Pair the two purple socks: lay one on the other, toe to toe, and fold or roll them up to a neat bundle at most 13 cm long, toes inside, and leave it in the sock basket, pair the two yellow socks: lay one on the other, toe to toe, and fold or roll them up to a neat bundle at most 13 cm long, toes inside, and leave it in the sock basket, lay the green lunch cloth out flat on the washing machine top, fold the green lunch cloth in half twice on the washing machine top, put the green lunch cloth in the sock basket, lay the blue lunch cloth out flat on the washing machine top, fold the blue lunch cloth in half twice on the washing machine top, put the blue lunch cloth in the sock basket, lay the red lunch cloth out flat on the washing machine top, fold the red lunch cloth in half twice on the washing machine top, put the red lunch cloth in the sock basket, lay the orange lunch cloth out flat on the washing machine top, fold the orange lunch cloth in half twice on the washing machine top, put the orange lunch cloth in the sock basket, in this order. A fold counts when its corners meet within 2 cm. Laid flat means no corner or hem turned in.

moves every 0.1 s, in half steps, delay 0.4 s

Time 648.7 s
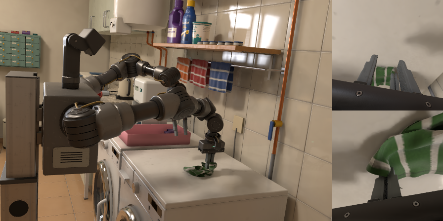C511 R560628603499599510407503464003e516548549 L528601636518596481592490537040e458522673

hold
hold
R502500500500500500510
R504500500500500500512
R504500502
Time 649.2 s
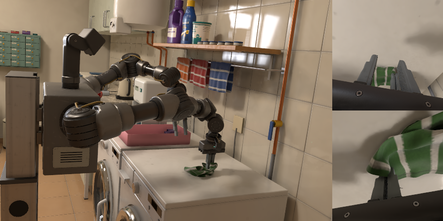C511 R560628603499599510407503464003e515548549 L528601636518596481592490537040e458522673

R506500502500500500519
R508498504
R508498504502500500527
R506498502
R504496500500500498510
R502494500500500498500
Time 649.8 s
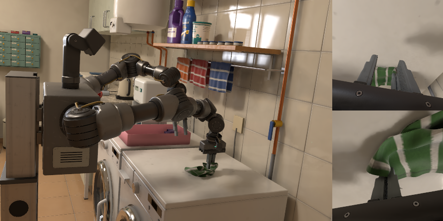C511 R562628603499599511407503464003e514550551 L528601636518596481592490537040e458522673

R500488498502500498500
R502480494504500498500
R502472492506500496504
R500468492508500494500
R500464494510498494500
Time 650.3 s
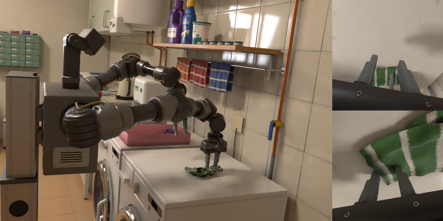C511 R563627604500599511407504464032e515549550 L528601636518596481592490537040e458522673

R500468492508498496500
R500470494508500496504
R498478496506500496500
R500482498
hold
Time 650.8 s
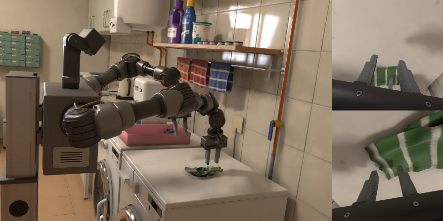C511 R563621602504599517407510464036e519542542 L528601636518596481592490537040e458522673

hold
hold
R500500498
hold
R498498498502500500500 L502500498
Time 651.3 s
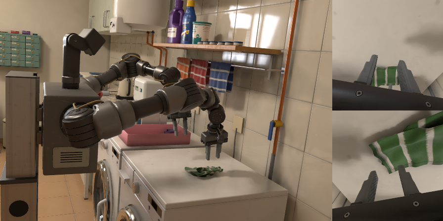C511 R563615601506598521408514464040e522537536 L528601636518596481592490537040e458522673

R498498496 L506504494
R498498490502500500500 L512508488500500502500
R498496484502500500500 L520514480500498504500
R498494478504500500500 L528518474502496504500
R496492472506498502500 L534524468502496504500
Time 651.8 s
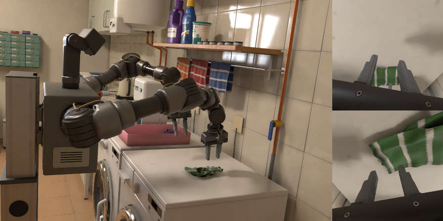C511 R563615601506598521408514464040e522537535 L528601636518596481592490537040e458522673

R494490468506498502500 L538526462500496506503
R492490464508498502500 L542530460500494506500
R492490460508500502500 L546532458500494506500
R492488458508500502500 L546534456500494506500
R492488456508498502500 L546534454500494508500
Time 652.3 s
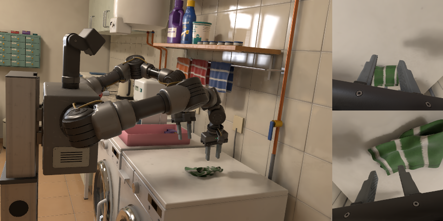C511 R562614596506597524408514464040e526535525 L534605630515597482592493539040e468526664

R490488454508498504500 L546536456500494506500
R492488452508498504500 L544536460500496506500
R492486454508498504500 L542536462502496506500
R490486454508498502500 L536534466502496504500
R490486456510498502500 L532532470500496504500
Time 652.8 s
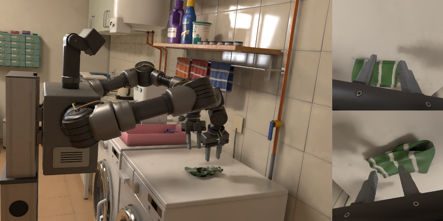C511 R560611586504595531408516464040e531533507 L546614619509598482590499544043e481533647

R490486458510498502500 L524528478500496502500
R492488460508498502500 L516526484
R492490462506500502500 L510524492500498500500
R492490466506500502500 L504522498
R494492472504498502500 L502520500
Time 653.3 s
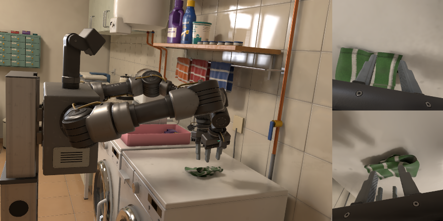C511 R558608574502592539408517464040e532533489 L555622610505598483588504547043e489543629

R496494476504498502500 L500520500
R496496482 L500518502
R498496486502500502500 L500512502
L500506502500500500497
R498498498 L500504500
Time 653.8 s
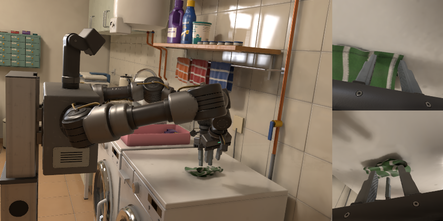C511 R556606566501590543408518464040e532534479 L557628608505598483588504548043e490547627

L500504500500500500490
L502504500
L502502502500500500496
hold
L502502500500500500494
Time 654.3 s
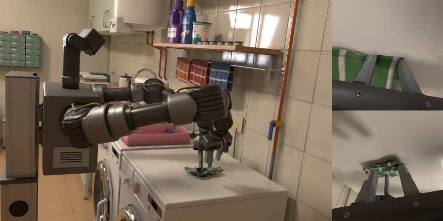C511 R555605563499589545408517464040e531534475 L557630608505598483588504548034e490549627

hold
L502504500500500500496
L502504502
L502502502500500500495
L502504502
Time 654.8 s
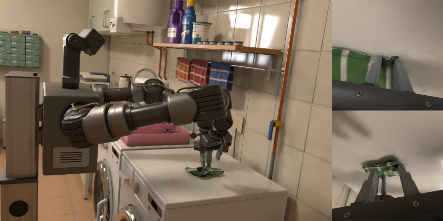C511 R556605563499589545408517464040e531534475 L558630609506598483588503548023e490549626

L502504502500500500496
hold
L502504502502502498497
hold
L502504502500500500500
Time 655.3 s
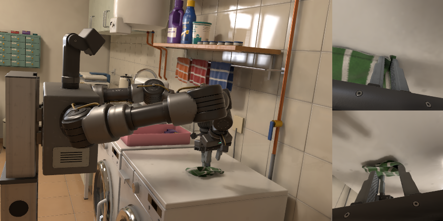C511 R556605563499589545408517464040e531534475 L558630609506598483588503548013e490550626

L504504502
hold
hold
hold
hold
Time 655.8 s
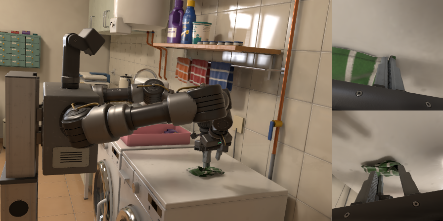C511 R555605563499589545408517464040e531534475 L559630609506598483588502548003e490550625

R500502500502500500500 L498498500500502498500
L498494502
R500502500502500502500 L496484502502504498500
R500500502504500502500 L494474502502506496500e492470514
R500500502504498502500 L494464504502506494500e488460524
R498500502506498502500 L492460506502508494500
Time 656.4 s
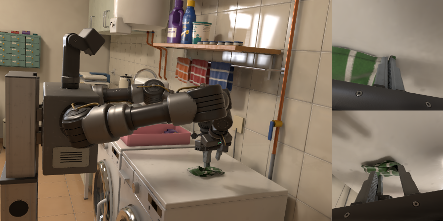C511 R555605563499589545408517464040e531535475 L559630609507598484588502547003e490550625

R498500502506498502500 L490456506502508494500
R500502500506500502500 L490456506504508494500
R500502500508500502500 L490452506504508494500
R498504502510498504500 L490452506504508494500
R498504502510498504500 L488454508502504494500
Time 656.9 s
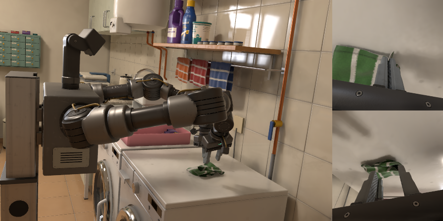C511 R556605564498588548408517464040e532536473 L558624610509598485590498543003e488542630

R500502502508498504500 L488454506502502494500
R500502502508498504500 L488454508502502494500
R498502502510498504500 L486454508502502494500
R498504502510498504500 L486450508502500494500
R498502502510498502500 L484446508502500496500
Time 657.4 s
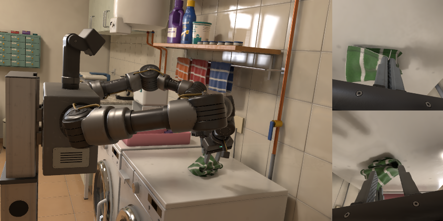C511 R555606564495584555408517464040e532540469 L555611612515598487592491537003e483531637

R498504502510498502500 L482442510502500496500
R498502500510498504500e498510486 L480442512502500494500e468454518
R500502502510500504500 L478442512502500494500
R500502502508500504500 L478442514502500494500
R498502502508498504500 L480444512502500496500
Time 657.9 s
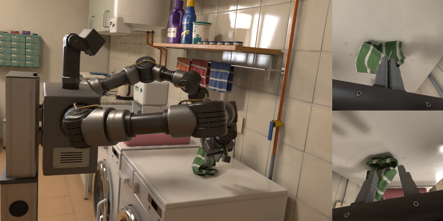C511 R555607565491579561408518464040e532545466 L551598614519597489592486536003e477522642

R498502500508498502500 L482444512502500496500
R500502500508498502500 L482450510502500496500
R498502500506500502500 L482454510502500496500
R498502502504500502500 L484462508502500496500
R498502502504498502500 L488468508
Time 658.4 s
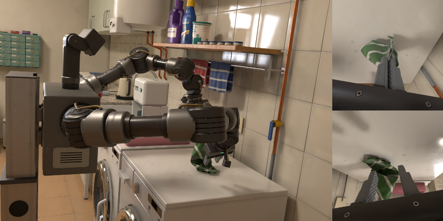C511 R555608565488574566408517464040e532547464 L547585617524597491591481536003e471513646

L492478506500500498500
L496484502
hold
hold
hold
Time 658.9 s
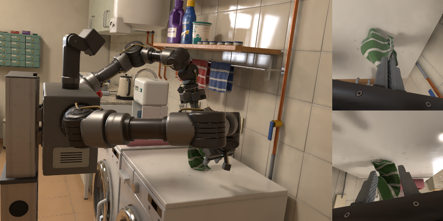C511 R555608565486570570408517464040e532550462 L542574620528596492590477536003e464506648

hold
hold
hold
hold
hold
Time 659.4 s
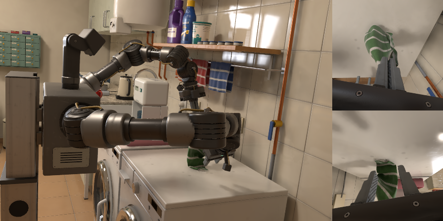C511 R555608565486570570408517464040e532550462 L542572620528596492590477536003e464506648

hold
hold
hold
hold
hold
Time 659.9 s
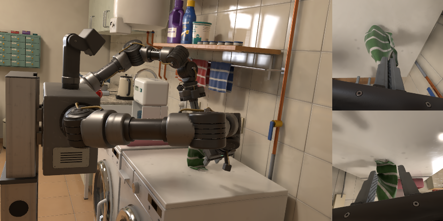C511 R555608565486570570408517464040e532550462 L542572620528596492590477536003e464506648

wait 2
R500498502 L496502498
R500498504500498498500 L492506496
R498498504498496496500 L488514492
R496498506498494496500 L484518490
R496498508496492494500 L480524484
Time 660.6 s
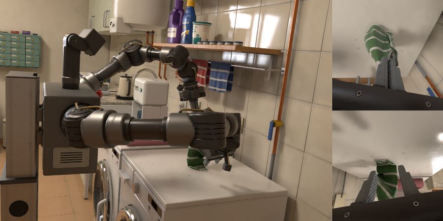C511 R555608565486570570408517464040e532550462 L542573619528596492590477536003e464506649

R496498510494490492500 L476526482
R496496512492490490500 L474530480
R496496514492488488500 L474532480e498504512
R496496516492486488500 L474532480
R496496516492484488500 L474530480
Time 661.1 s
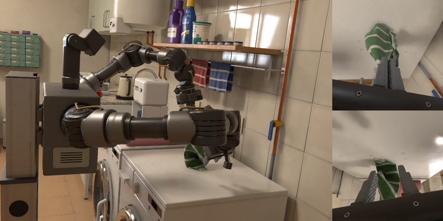C511 R554608567485573567412520458040e532548465 L538578616528596492590476536003e463508652

R494496518490484486500 L474530478
R494494520490482484500 L474530480
R494494520490482484500 L472532478
R494494520490480484500 L472534478
R494494520488480484500 L472536476498500502500
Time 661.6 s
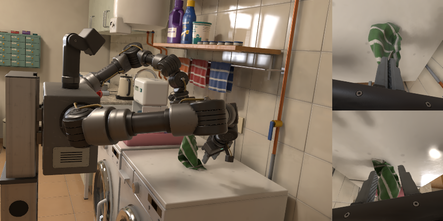C511 R553607570485578561419525447040e533543471 L532585612528596492590476536003e463509654

R494494520488480482500 L472534474
R494494522488480482500 L470536474496502502500
R494494522488480482500 L468536474
R494494522488480482500 L470536474
R496494520488480482500 L470536474498500502500e510512496
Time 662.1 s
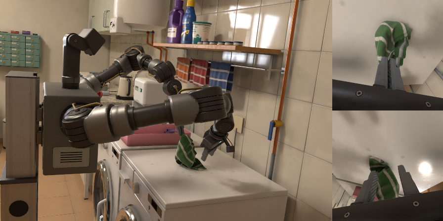C511 R552605576488586549435530431040e533535485 L525594605527596491590477536003e465513656

R496494520488480484500 L470536474496500502500e510512496
R496492520488482484500 L470534474496500502500
R496492520490482484500 L472534474496502500500
R494494520490482484500 L470536474496502502500
R496494518490482484500 L468538472494502502500
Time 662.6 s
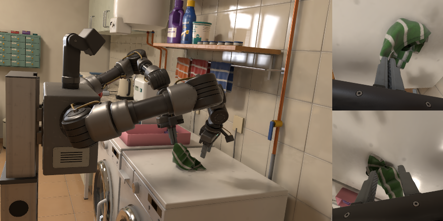C511 R551604581493592538453531417040e530527497 L517604599526596489591479536003e468517656

R498494516490484486500 L466538470492500502500
R498494516492486488500 L466538468492500502500
R496494516492486488500e480480534 L466540468492502502500
R498496512494488490500e482480530 L468538470492502502500
R498496510494490490500e484484524 L468534472492502502500
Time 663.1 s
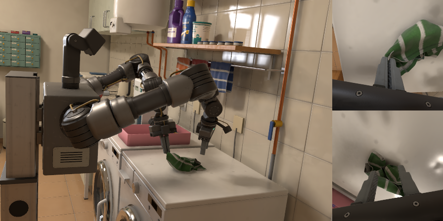C511 R550602586501596529471528409040e526522508 L509613592525595484592482536003e471523656

R498496510496492492500 L474530476494500500500
R498498508496492494500 L478526480494500500500
R498498504496494496500 L484518486
R500498502 L488512492
hold
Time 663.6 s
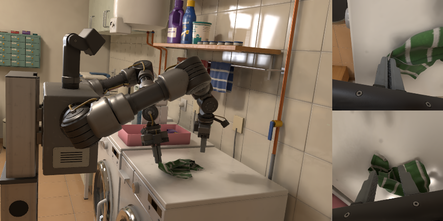C511 R549601589506597524482525405040e522518515 L501622585524595478592485536003e476530655

R500500500 L498502498
L500500498
hold
hold
R498500500500496498500
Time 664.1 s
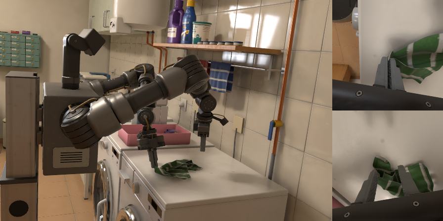C511 R549601590508597523485524404040e521517517 L499625583524594476592486536003e477533654

R496502498500494498503
R494506494498488500500
R490510490496484500500
R488512488494478500500
R486514486494472498500
R484516484494468498500
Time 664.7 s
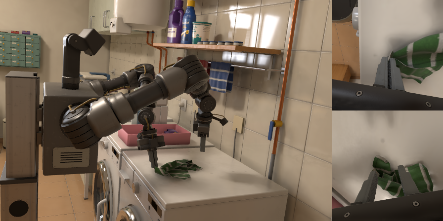C511 R549601590508597523488524403043e521517516 L499625582524594476592486536003e477533654

R482518482492466498503
R480520482492464500500
R478522482492462500504
R480524480492460498500
R480526478492460498500
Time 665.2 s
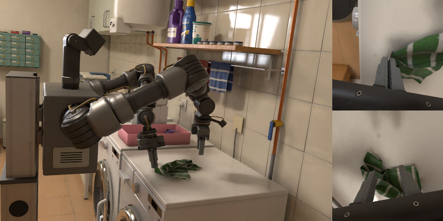C511 R545605586504598519511519402043e521517516 L499625582524594476592486536003e477533654

R478526478492460498500
R480526480490460498503
R482526482492462498500
R482526482492464500500e504510506
R484526482492468500500e508516504
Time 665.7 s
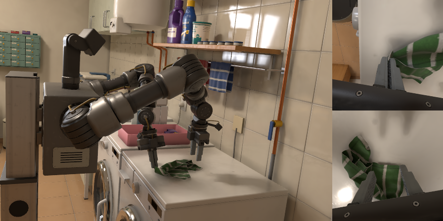C511 R540611581500599512543511411047e521517517 L499625582524594476592486536003e477533654

R486526484494470500500e508516504
R488526486494476498500e506514504
R488524488496480498504e504510506
R492522492496486500500
R496520496498490500500
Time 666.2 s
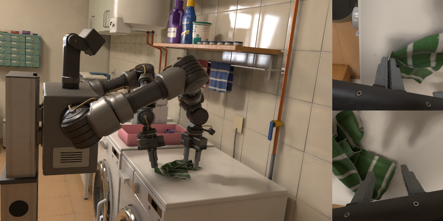C511 R536618577498600505569505428050e521519519 L499625582524594476592486536003e477533654

R498522498
R498522500e510522500
R498522500e514528498
R500520500e512526498
R500514498e508516500
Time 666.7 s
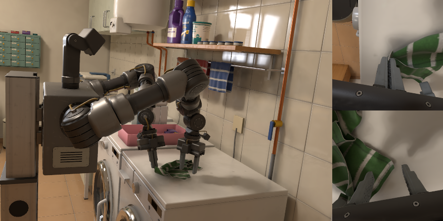C511 R534624575498600502579503439054e522522520 L499625582524594476592486536003e477533654

hold
R500500500
hold
hold
R500506500
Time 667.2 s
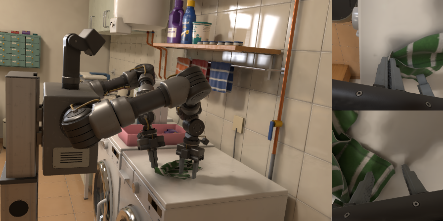C511 R534628574498600502579502439054e525527520 L499625582524594476592486536003e477533654

R500514500
R500514500
R500510500500500500494
R498504502
R494502504500500500488
R492500506
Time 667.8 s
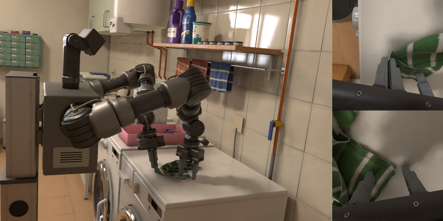C511 R534630574498600502579503439054e525528520 L499625582524594476592486536003e477533654

R494500504500500502494
R494500504
R494500504502500500490
R494500504502500500490
R494500504502500502497
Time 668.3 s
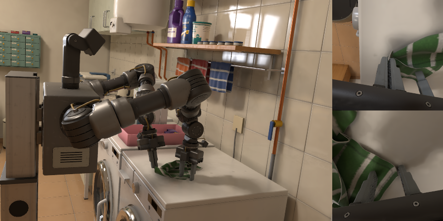C511 R533631575498600502579503439042e525529521 L499625582524594476592486536003e477533654

R494500504
R494500504500500500490
R494500506500500500500
R494500506500500500494
R494500506
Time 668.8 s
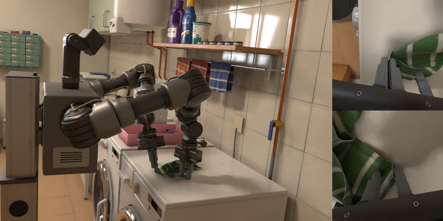C511 R531631576496600503579504439026e525529521 L499625582524594476592486536003e477533654

R494500504500500502497
R492500504
R494500504502500502495
R494500504
R494500504
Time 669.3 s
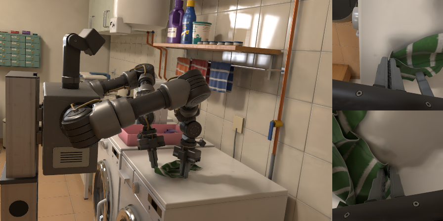C511 R530631578496600503579505439005e525529522 L499625582524594476592486536003e477533654

hold
hold
hold
hold
hold
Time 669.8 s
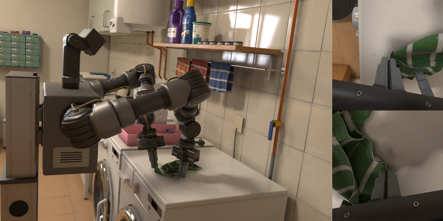C511 R528631579495600504579506439003e525529522 L499625582524594476592486536003e477533654

R500496500500502500500 L500496502
R500492500500506500500 L502494504
R500484498502510500500 L504488508
R502476498502514500500 L504482510500500502500
R502468498502520498500 L506476514502500502500
R502462498502524498500 L506472516e482470508
R502458498502528498500 L508468518504500500500e482468506
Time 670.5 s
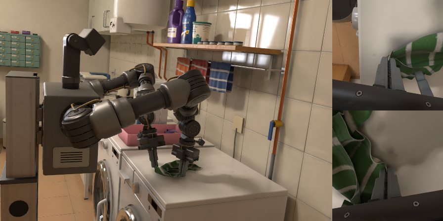C511 R528629579495600504576506436003e525528521 L499624583524594476592486536003e476532655

R502454498502530500500 L510464520e480470508
R504450498502532500500 L510462520504500502500
R504450498502534500500 L510462522
R502450498502534500500 L512460522504500502500
R502450498502534500500 L512460522
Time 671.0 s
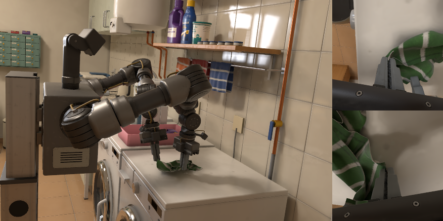C511 R529621578498600507563507423003e525525518 L501617587523595478592486536003e473527657

R504452496504532500500 L512460520504498502500
R504452496504530498500 L512462518
R504456498504530500500 L512462518504500500500
R504454498504532500500e488474484 L514460518504500500500
R504456500506532502500e490476480 L514458518506500500500
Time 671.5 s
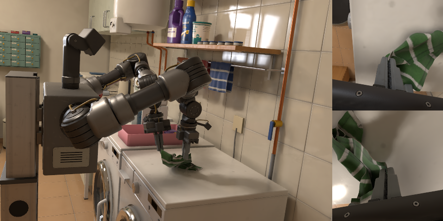C511 R530607578500600510536509407003e523517512 L504606593521596481592487536003e467519660

R504454500508532502500 L516456518506498500500
R506452500512534504500 L516454518506498498500
R508450500514536502500 L518452520506498496500
R508450500514536502500 L518450520508500496500e476464490
R506450500514534504500 L518450520508500496500e478464486
